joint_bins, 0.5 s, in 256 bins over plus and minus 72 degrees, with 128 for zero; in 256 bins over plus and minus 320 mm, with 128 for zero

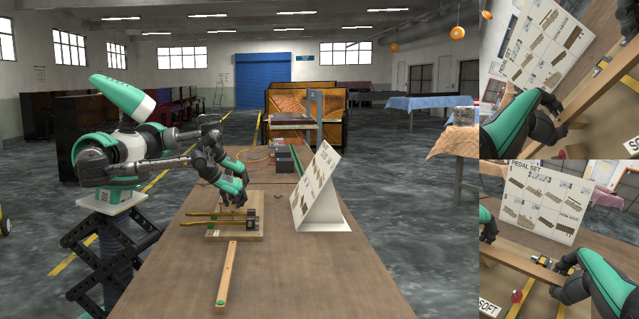R joints 104 58 -89 91 101 -51 22, 614 -184 950, -10 38 -92, 96 27 1, 21, tips 15 26 125, 25 62 126, 6 62 126, -10 43 55, -22 42 51. L joints 112 12 -94 88 61 -103 81, 557 12 955, -6 29 -95, -96 -26 -2, 21, tips 15 -28 124, 23 -64 125, 5 -64 126, -10 -43 56, -22 -42 51. Torso joints 184. Base. Camera 1121 -1558 1376, -33 93 -18, 94 33 -2

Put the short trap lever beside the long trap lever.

134 127 133 122 140 117 112 86 128 127 128 128 132 128 128 131 128 128 127 131 128 127 130 133 127 131 125 132 125 124 82 128 130 128 128 126 128 128 126 128 128 128 131 128 129 130 128 128 128 128
